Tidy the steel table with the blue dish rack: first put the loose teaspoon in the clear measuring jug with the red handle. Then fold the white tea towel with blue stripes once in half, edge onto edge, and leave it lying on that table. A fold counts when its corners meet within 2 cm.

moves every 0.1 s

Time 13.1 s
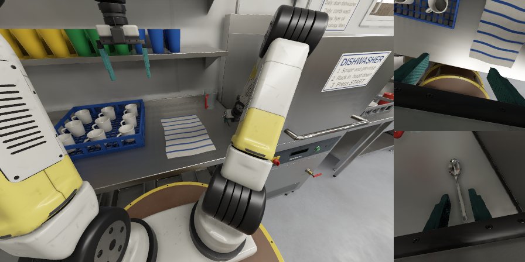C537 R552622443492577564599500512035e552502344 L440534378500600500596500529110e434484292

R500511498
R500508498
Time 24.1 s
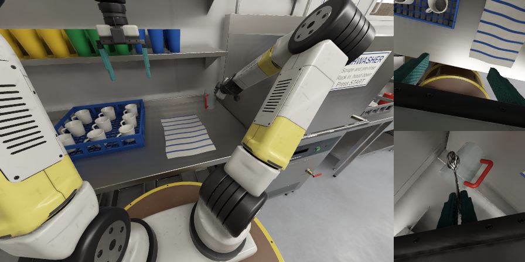C537 R530579465483545588448572454008e566502333 L440534378500600500596500529110e434484292

R497492505501506508500
hold
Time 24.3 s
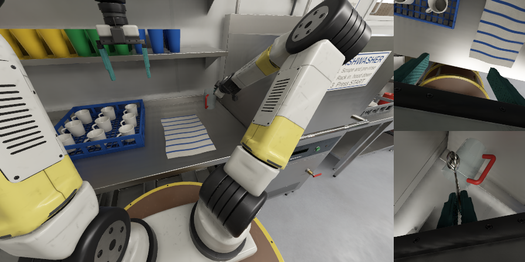C537 R530577466484543589443569456008e565502333 L440534378500600500596500529110e434484292

R499499498
hold
hold
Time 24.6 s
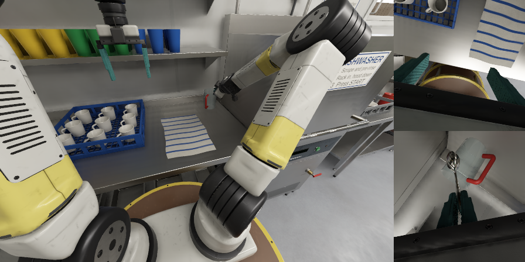C537 R530578466484543589443570456008e565502333 L440534378500600500596500529110e434484292

hold
R498495503501504505500
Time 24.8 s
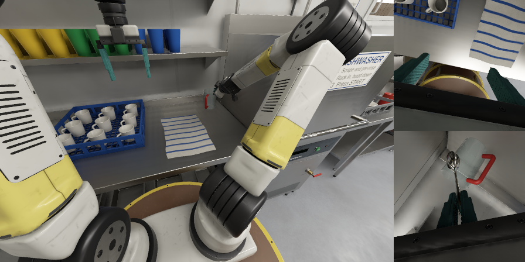C536 R530577466484543589442569456008e565502333 L439534378500600500596500529110e434484292

R496491507501508510500e498503508
R495489509502510513500
